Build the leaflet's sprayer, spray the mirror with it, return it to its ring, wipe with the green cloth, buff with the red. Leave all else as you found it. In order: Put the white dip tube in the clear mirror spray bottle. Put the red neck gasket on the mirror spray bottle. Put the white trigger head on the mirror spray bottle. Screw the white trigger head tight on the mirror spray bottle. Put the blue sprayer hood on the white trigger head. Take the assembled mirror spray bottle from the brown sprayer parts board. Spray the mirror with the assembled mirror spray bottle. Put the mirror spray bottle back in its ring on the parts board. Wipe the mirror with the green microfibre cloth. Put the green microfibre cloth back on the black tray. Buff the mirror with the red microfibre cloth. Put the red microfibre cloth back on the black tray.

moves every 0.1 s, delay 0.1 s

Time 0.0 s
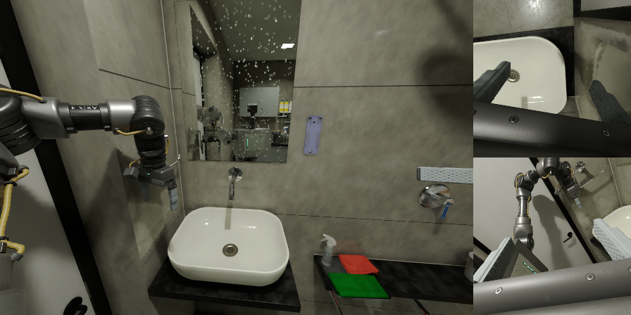C517 R563517293407507535535532588110e649567240 L438572363500600500409500542110e398503316 E525516

hold
E491502
E468506
E436511
E403517
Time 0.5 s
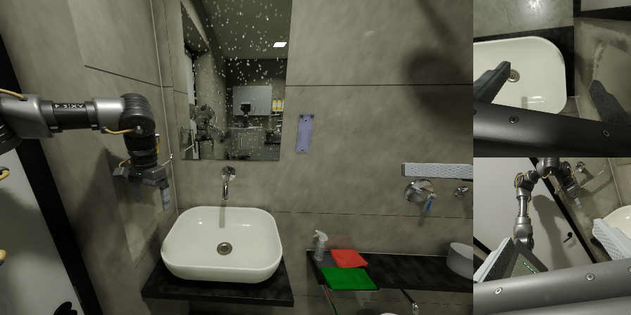C518 R555517299403507524525532591110e646566257 L423572356500600500405500532110e388502304 E518518

E377522
E363525
E362525
E375522
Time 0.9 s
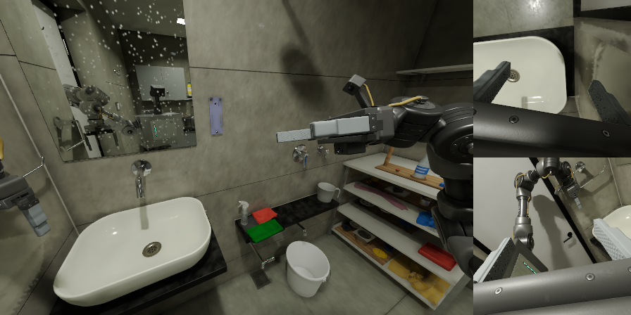C523 R508514318405507469473532591110e608564330 L366570296500600500403500477110e364500234 E486523

E401518
E436512
hold
hold
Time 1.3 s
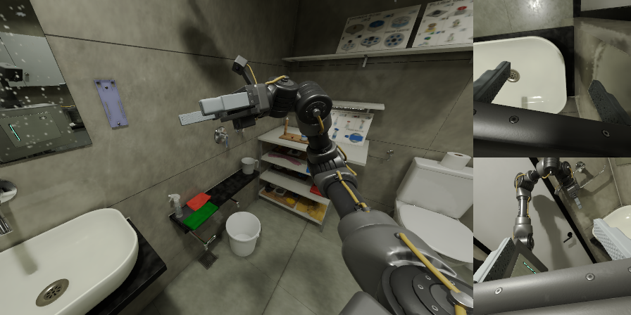C527 R477513316421507439444532576110e567563361 L351568247500600500416500445110e370498188 E466527

hold
hold
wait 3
R500498500 L500498500
R500494500e500494500 L500494500e500494500
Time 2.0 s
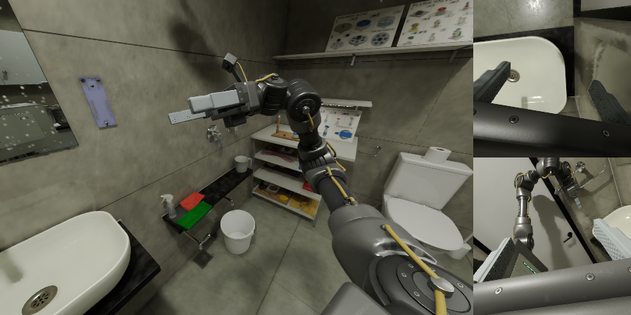C527 R476513316422507438443532575110e565562362 L351568245500600500417500444110e371498186 E466527

R500489500e500489500 L500489500e500489500
R501484499e501484500 L500484500e499484500
R501480499e500480500 L501480499e500480500
R500475500e499476500 L500475500e501476500
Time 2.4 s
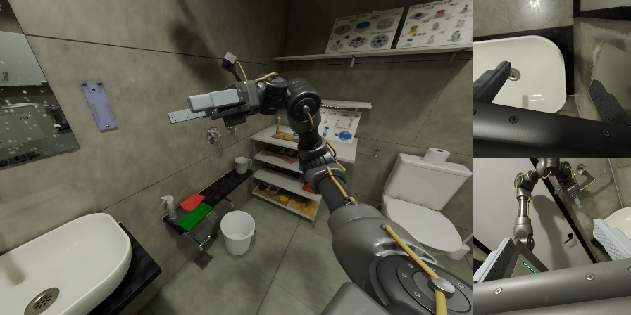C527 R476512316422507438443532575110e565561362 L351568245500600500417500444110e371497186 E466527

R500473500e498474500 L500473500e502475501
R500474500e499474500 L500474500e502476501
R500479500e500479500 L500479500e500479500
R500479500e501480500 L500479500e499479500
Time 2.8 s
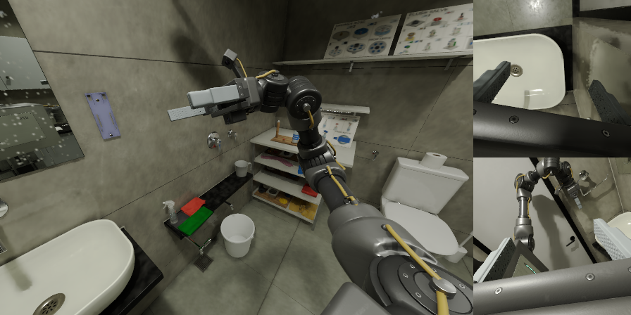C527 R476511316422507438443532575110e564560362 L351566245500600500417500444110e372496186 E466527

R500477500e500478500 L500477500e500478500
R500479500e500479500 L500479500e500479500
R500479499e500479500 L500478500e500479500
R500480500e501479500 L500480500e500479500
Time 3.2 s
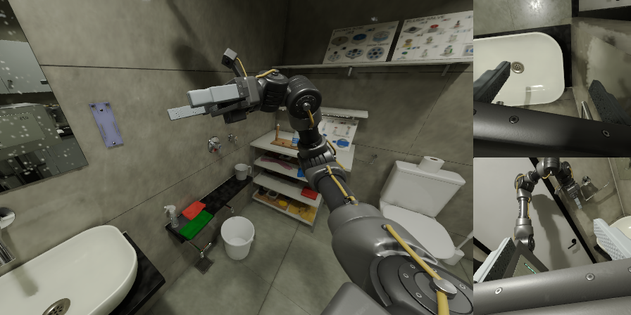C527 R476511316422507438443532575110e564560362 L351566245500600500417500444110e371496186 E466527

R501479500e500479500 L500479500e500479500
R501478500e500479500 L500478500e500478500
R500477500e500478500 L500478500e500478500
R500479500e500479500 L501479499e500479500
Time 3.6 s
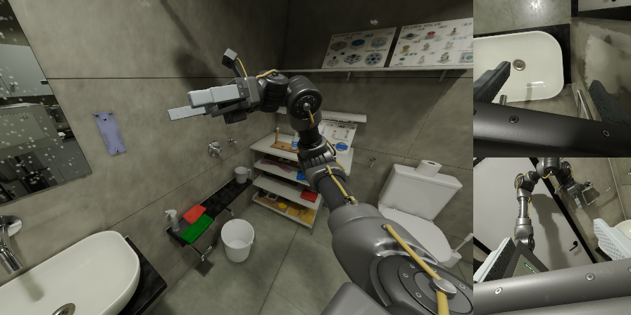C527 R476511316422507438443532575110e564560362 L351566245500600500417500444110e372496186 E466527

R500479500e500479500 L500479499e500480500
R500480499e500480500 L500480500e500480500
R500481500e500481500 L500481500e499480500
R500480500e500480500 L500480500e500479500
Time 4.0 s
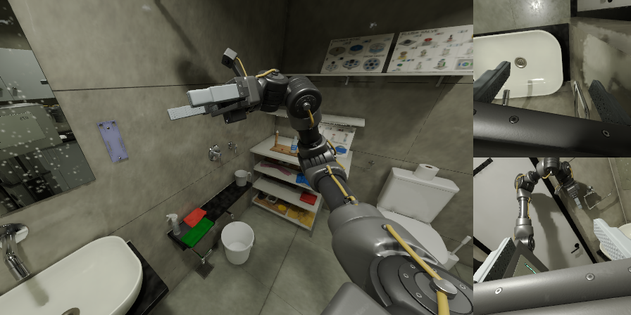C527 R476511316422507438443532575110e564560362 L351566245500600500417500444110e371496186 E466527

R500479500e500479500 L500479500e500479500
R500479500e500479500 L500479500e500479500
R500481500e501481500 L501481500e499480500
R500485499e502484500 L500486500e497482499
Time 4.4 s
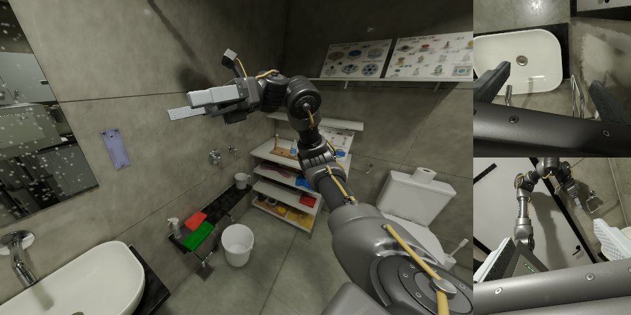C527 R476511316422507438443532575110e564560362 L351567245500600500417500444110e371496186 E466527

R500491500e502490500 L500491500e498489499
R500496500
hold
hold
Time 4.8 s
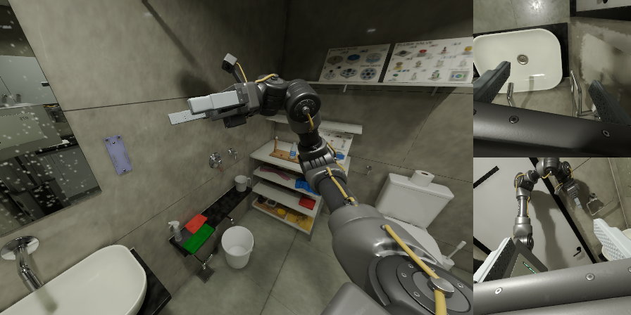C527 R476513316422507438443532575110e565563362 L351568245500600500417500444110e371498186 E466527

hold
hold
hold
B500500495
B500500487
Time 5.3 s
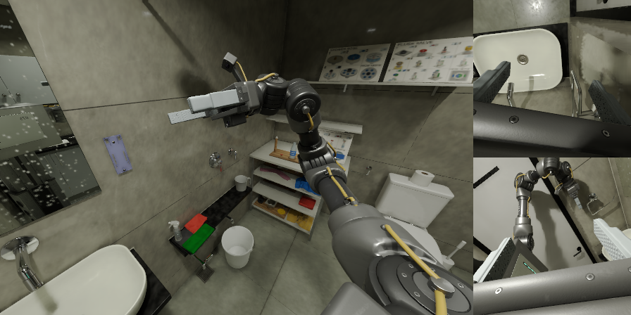C527 R476513316422507438443532575110e565562362 L351568245500600500417500444110e371498186 E466527

B500500478
R502500501 B499500469
R503500502 L502499502 B499500460
B499500451
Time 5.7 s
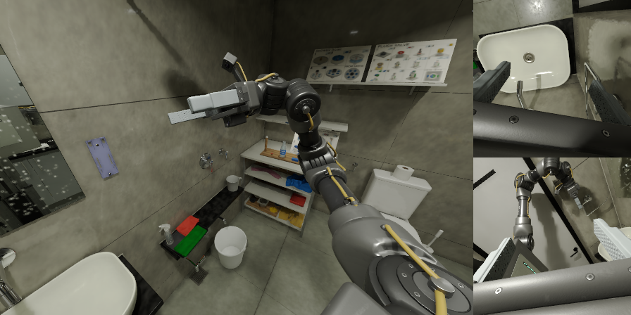C527 R476513316422507438443532575110e566562362 L351568245500600500417500444110e371498186 E466527

B499500445
L501499501 B499500440
B499500433
R501499500 B499500428
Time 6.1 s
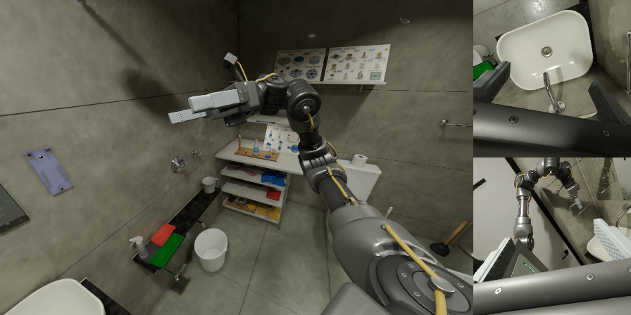C527 R476513316422507438443532575110e565562362 L351568245500600500417500444110e371498186 E466527

B499500424
B499500420
R502500500 L501499501 B499500420
B499500418
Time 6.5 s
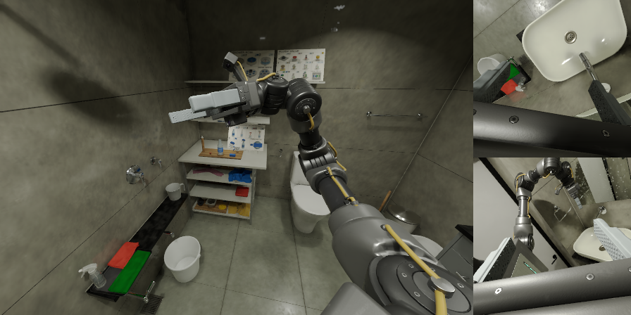C527 R476513316422507438443532575110e565562362 L351568245500600500417500444110e371498186 E466527

B499500418
B499500421
B499500422
B499500426
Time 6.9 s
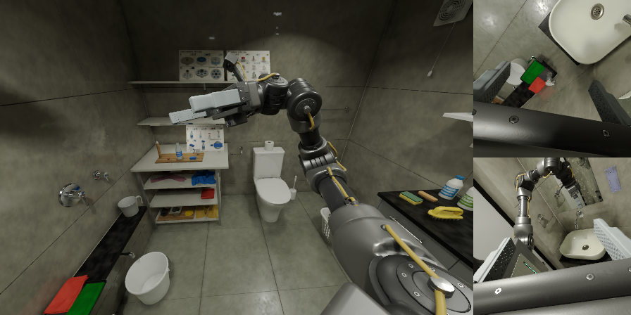C527 R476513316422507438443532575110e566562362 L351568245500600500417500444110e371498187 E466527

B499500431
B499500436
L500500498 B499500441
B499500449
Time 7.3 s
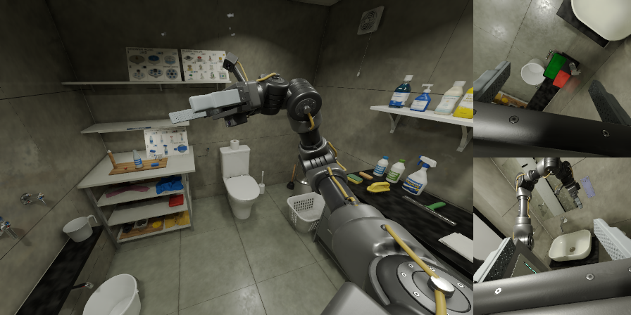C527 R476513316422507438443532575110e565562362 L351568245500600500417500444110e371498186 E466527

R499500499 B499500457
B499500464
L499500498 B500500472
B500500481
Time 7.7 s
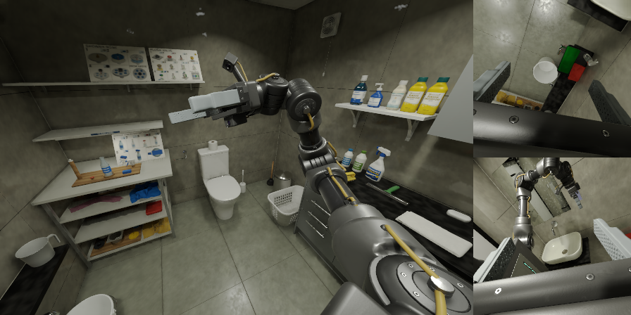C527 R476513316422507438443532575110e565562362 L351568245500600500417500444110e371498186 E466527

R498500499 B500500491
L499501499 B502500498
B507500500
B514500499
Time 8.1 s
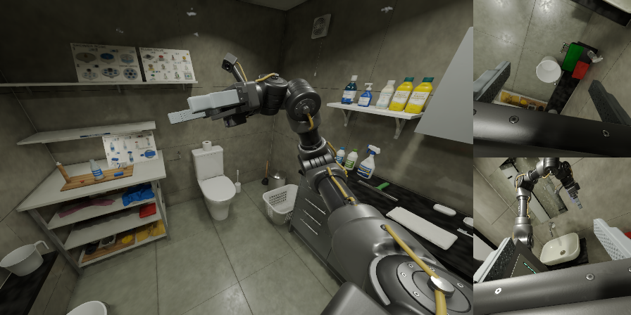C527 R476513316422507438443532575110e565562363 L351568245500600500417500444110e370498187 E466527

B521500498
R498501505 B527500497
B534500496
L499500502 B540500495
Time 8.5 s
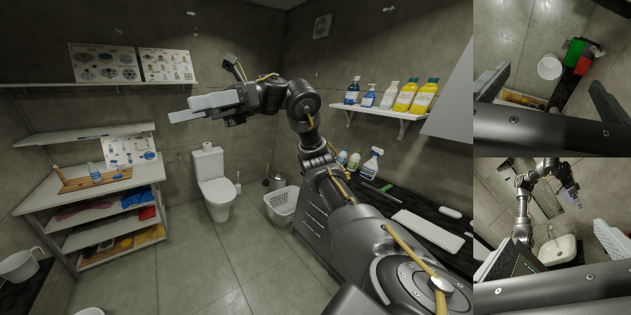C527 R476513316422507438443532575110e565562362 L351568245500600500417500444110e371498186 E466527

B547500494
B552500493
B557500492
B560499492
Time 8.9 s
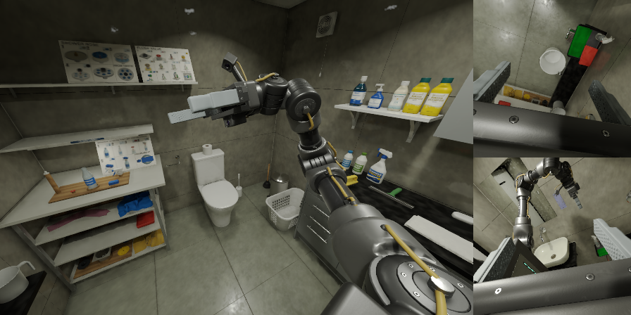C527 R476512316422507438443532576110e565562363 L351568245500600500417500444110e371498187 E466527

B565499491
B567499492
B570500493
B571500492
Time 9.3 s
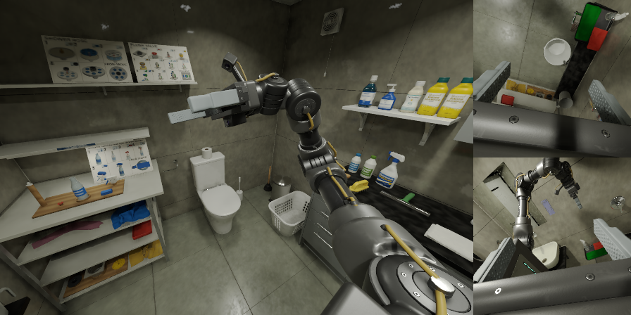C527 R476513316422507438443532575110e565562362 L351568245500600500417500444110e371498186 E466527

B571499490
B572499489
B572499492
B571500492
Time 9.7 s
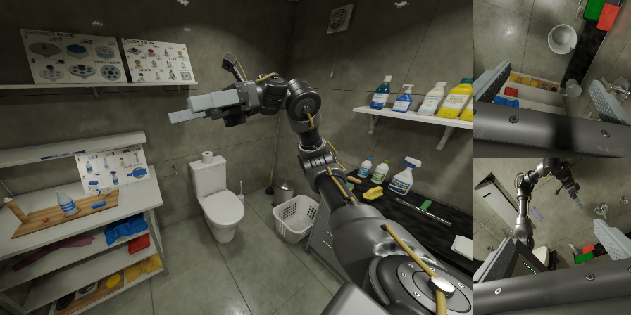C527 R476512316422507438443532575110e565562362 L351568245500600500417500444110e371498186 E466527

B568499492
B566499491
B563499492
B560500494
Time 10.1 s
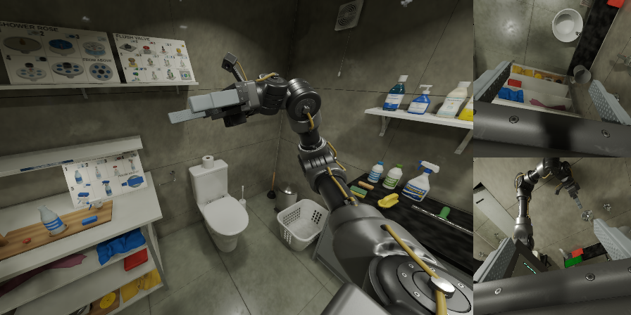C527 R476513316422507438443533575110e565562362 L351568245500600500417500444110e371498186 E466527

B554500494
B549500494
B544500493
B538500495
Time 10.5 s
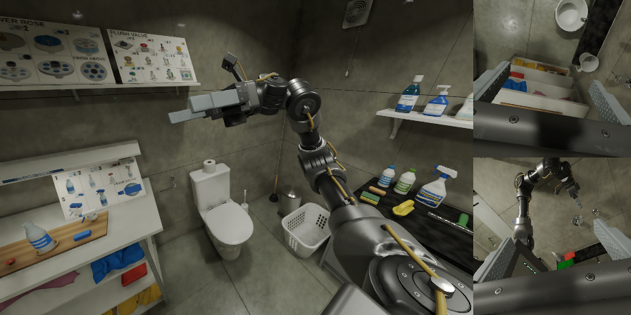C527 R476513316422507438443533575110e565562362 L351568245500600500417500444110e371498186 E466527

B532500495
B525500496
B518500497
B512500499
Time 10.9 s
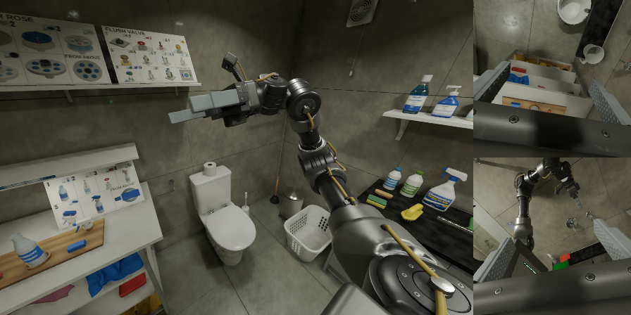C527 R476513316422507438443533575110e565562361 L351568245500600500417500444110e371498185 E466527

hold
hold
hold
hold
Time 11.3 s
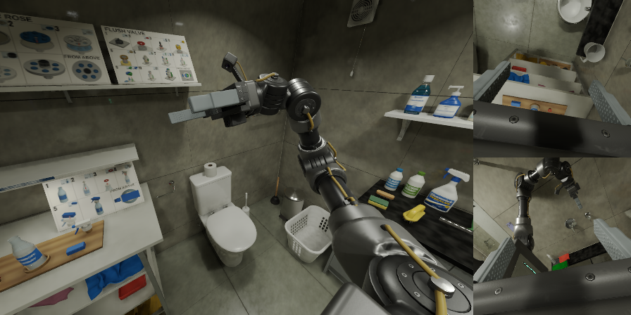C527 R476512316422507438443532575110e565562362 L351568245500600500417500444110e371498186 E466527

hold
hold
hold
hold
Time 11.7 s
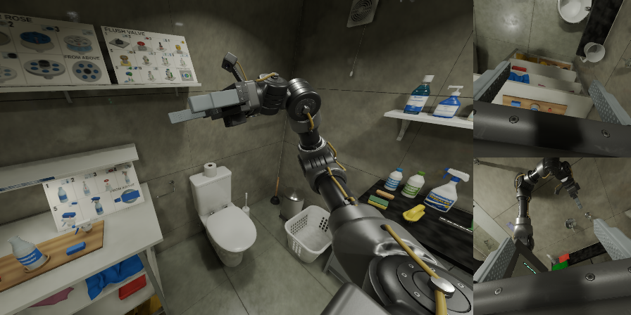C527 R476513316422507438443533575110e565562362 L351568245500600500417500444110e371498186 E466527

hold
E501500
E516500
E544502
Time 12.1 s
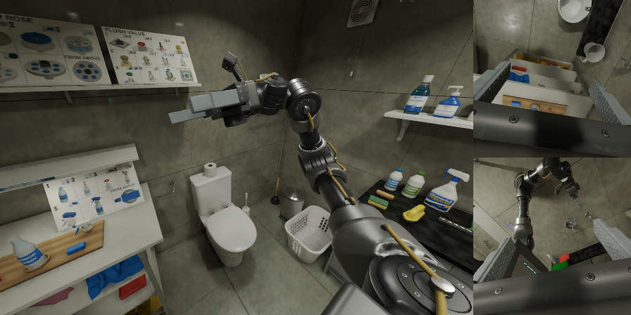C527 R477513316421507439444532576110e567562361 L351568247500600500416500445110e370498188 E466527

E579504
E609506
E631507
E638507
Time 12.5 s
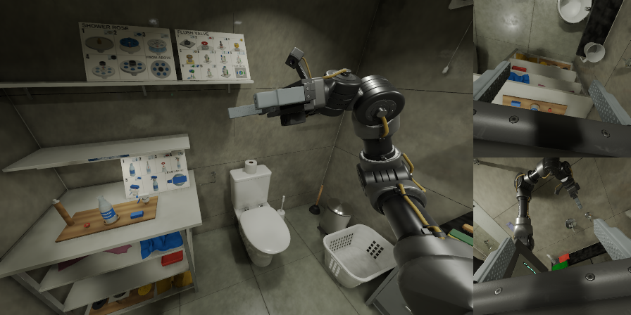C528 R514512318403507476479532592110e615562323 L371567305500600500401500483110e365498243 E490528

E631507
E612506
E581504
hold
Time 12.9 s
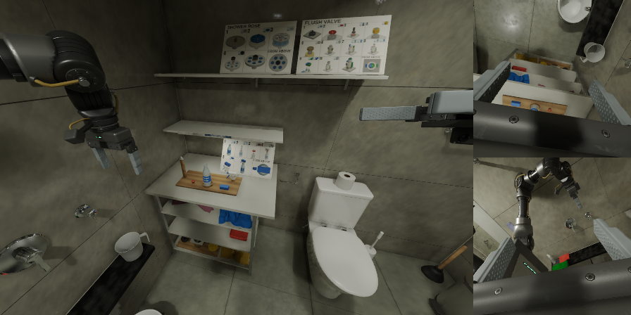C530 R556511299404507526527532591110e647561255 L425567358500600500406500533110e390497307 E519530

hold
hold
hold
hold
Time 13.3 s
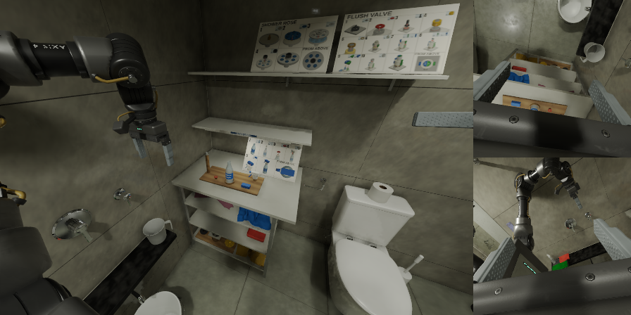C530 R561511295406507533533532589110e648561244 L434567363500600500408500540110e396497314 E523530

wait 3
L501501500500502500500
L503503501500505500500
L506506503501509501500
L509510505501514501500e504506509
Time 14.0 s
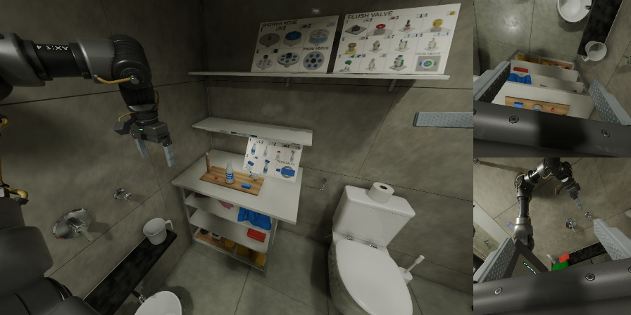C530 R561511295406507533533532589110e648561245 L436568363500600501412499547110e396497315 E523530

L513513506501518501500e504509512
L516516506501522501500e505510514
L518519507502526501500e506510514
L521522507502530500500e507513516
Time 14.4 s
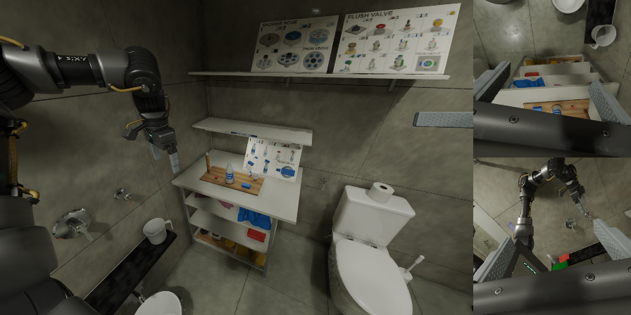C530 R561511295406507533533532589110e648561244 L442575366498600503431497572110e399501321 E523530

L525523506502534500500e508516518
L529526505503537500500e508518520
L532529504503539499500e508520520
L535531503504542498500e508524521
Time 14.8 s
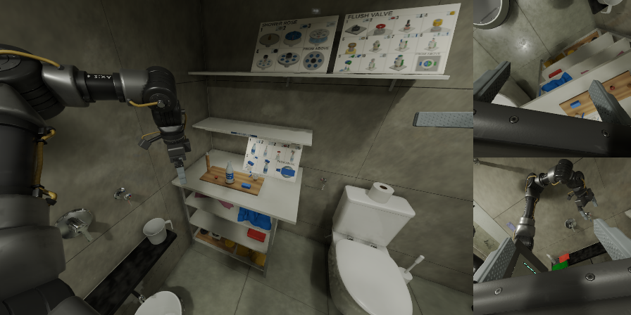C530 R561512295406507533533532589110e648561245 L454586368501600507477494597110e403509329 E523530

L537532500505544497500e508528521
L539532498505546496500e508529520
L542532495506547496500e508531520
L543531491508546495500e507534519
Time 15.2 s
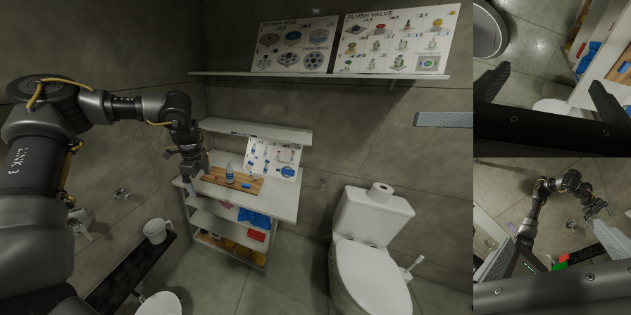C530 R561511295406507533533532589110e648561244 L471600368511599510542486589110e407521338 E523530

L544530488509546493500e505536517
L545527486510546492500e504539515
L544523484512544491500e504540513
L543522482514544490500e502542511
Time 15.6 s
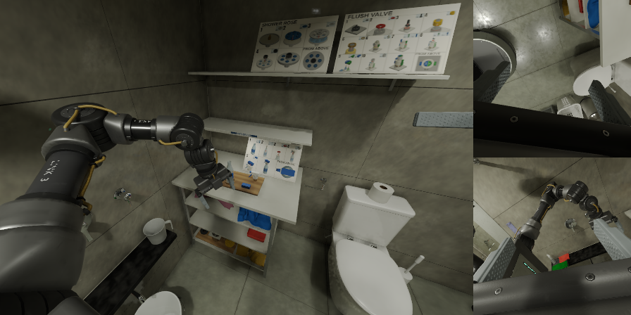C530 R561511295406507533533532589110e648561245 L490611362529595512586469541110e410536345 E523530

L541518482516541489500e501540508
L539514481517538489500e499541506
L536509481519535488500e497542503
Re500499501 L532506482520532488500e497543501
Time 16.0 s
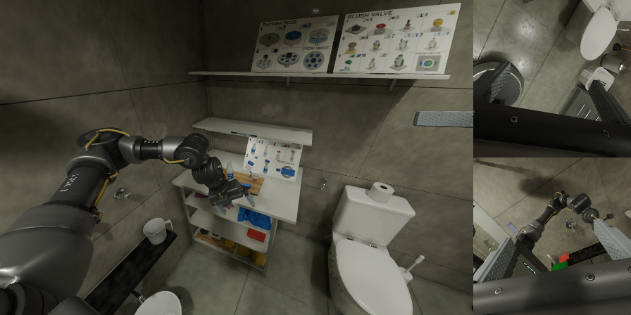C530 R561511295406507533533532589110e648561245 L506617354550586512586453479110e411553348 E523530

L527503485521528489500e497541498
L524501486521524490500e497540497
L520499488521521490500e496538494
L517496490522519491500e493535493
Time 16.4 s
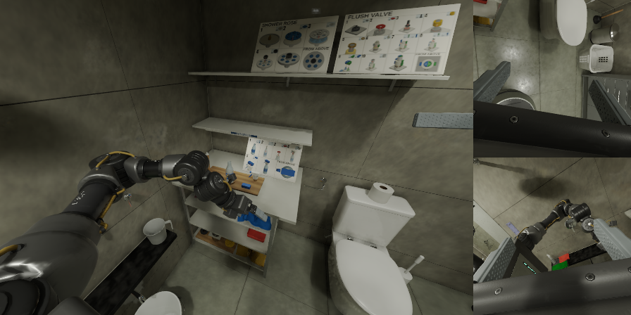C530 R561512295406507533533532589110e648561245 L517618348566573515563455437110e410570347 E523530

L512496494522515492500e493533491
L509496495520512494500e494532491
L506495497519510495500e495528490
L504495498518508496500e493523491
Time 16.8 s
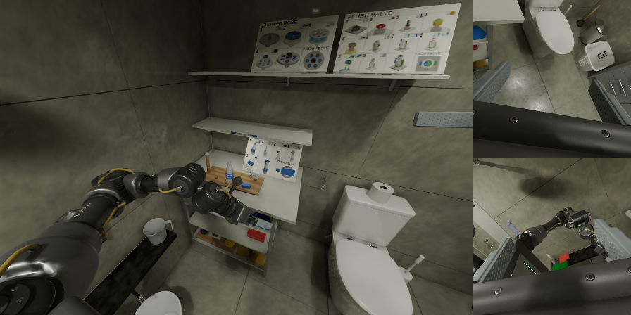C530 R561511295406507533533532589110e648561245 L521616346576561522546473415110e408583343 E523530

L501496499516506497500e493521490
L500496500514504498500e494520491
L499496501512503498500e494517491
L499497501510503499500e495513493
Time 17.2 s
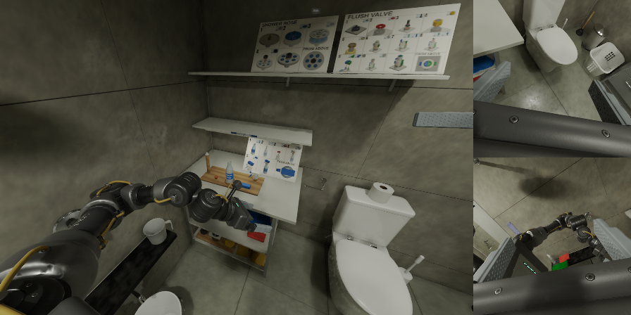C530 R561511295406507533533532589110e648561245 L521615346580553528539491408110e405591340 E523530

L498498501508502499500
L499498501506501500500
L499499501504500500500
L500499500
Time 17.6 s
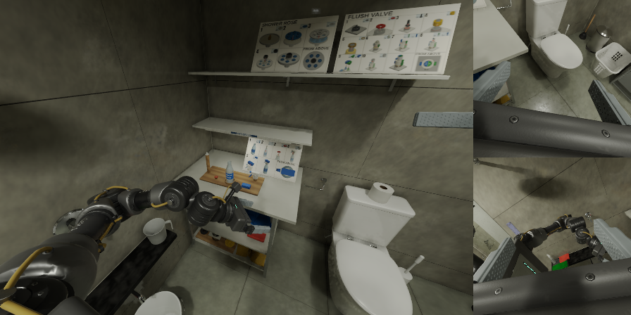C530 R561511295406507533533532589110e648561245 L521614347580550532537500407110e404593338 E523530

hold
hold
R500504501499500499460
R502523508496502494460
R504543516493504488460
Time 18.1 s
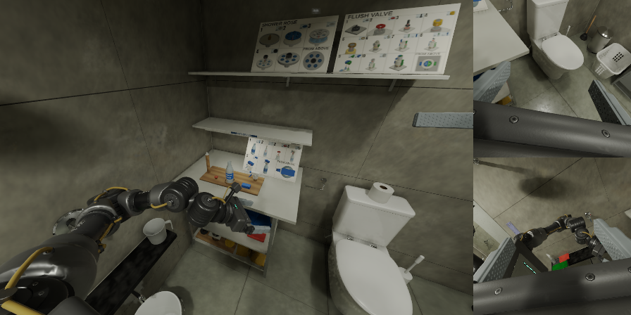C530 R561513296406509533534533588110e648561244 L520614346580550532537500407110e404593338 E523530

R506553519492504485460
R507555520492504484460
R507555520492505484466
R507555519492506484500
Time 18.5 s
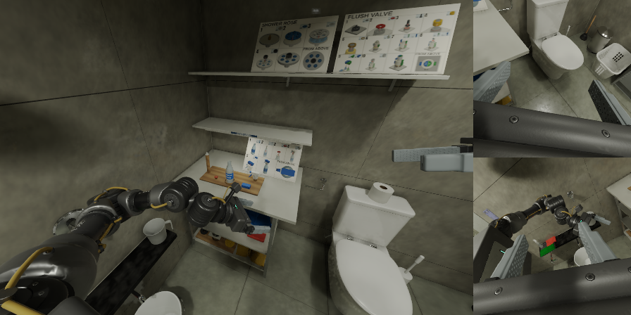C530 R564535304412532536546534582062e649560243 L520614346580550532537500407110e404593338 E523530

R508555518493506484500
R508553518495506484500e500493503
R510554518496507484500e501493501
R511553516496508484500e500493499
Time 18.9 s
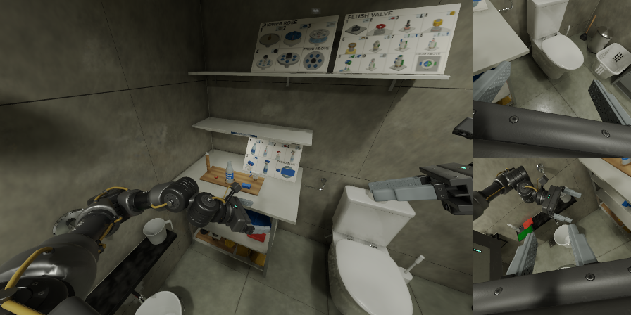C530 R567559312426554539560529574044e648558244 L520614346580550532537500407110e404594338 E523530

R512553513498509485500e501497498 Le500503500
R513553511499511486500e501504500
R513553507501513488500
R513555502502514489500
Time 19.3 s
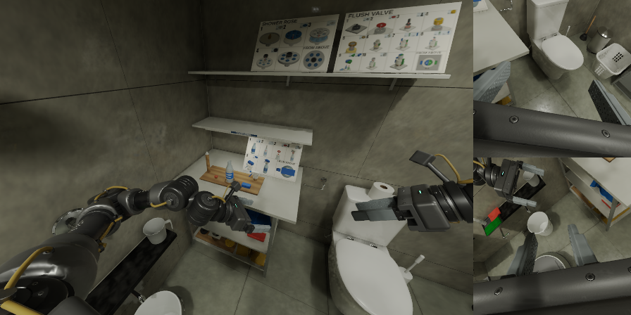C530 R573582317445569546575517564044e649559244 L520613346580550532537500407110e404594338 E523530

R512553498502514491500
R511553495502515492500
R510553492502515493500
R508549491502514494500
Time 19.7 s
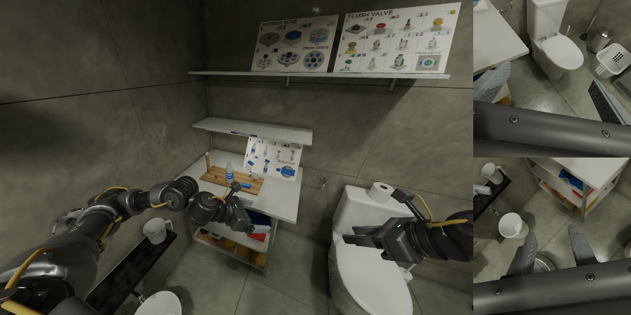C530 R578604316465574558588505547044e649570242 L520613346580550532537500407110e404593338 E523530

R505531493501509496500
R501510497
hold
hold
